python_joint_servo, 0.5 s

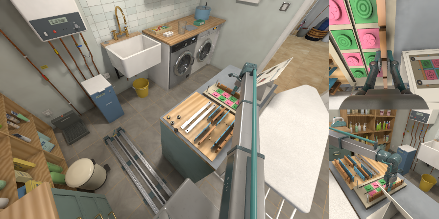R joints -22 91 248 253 1 -90 114, 940 367 906, 0 1 -100, 100 -3 0, 11. Torso joints 630. Base. Camera 6 225 1613, 42 45 -79, 73 -68 0
arm.servo_j([-0.388, 1.585, 0.248, 0.253, 0.013, -1.579, 1.993])
arm.gripper.move(0.011)
torso.move(0.630)
base.move(0.000, 0.000, 0.000)

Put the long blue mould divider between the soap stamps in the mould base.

arm.servo_j([-0.389, 1.596, 0.249, 0.254, 0.009, -1.597, 1.994])
arm.gripper.move(0.026)
